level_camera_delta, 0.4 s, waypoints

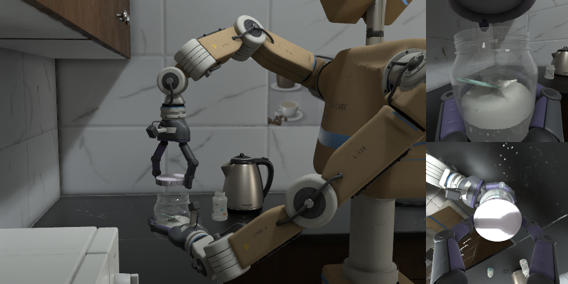R -93 230 1110, 0 100 0, -80 0 60, 72, tips 0 -44 146, 0 45 146. L -111 327 1138, -50 -15 86, 87 0 50, 59, tips 0 41 144, 0 -35 145. Camera 485, 0 12 99, 100 0 0

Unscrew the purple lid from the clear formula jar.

R500500500500500500485t500535492i500452485 L500500500500500501485t500466491i500544483
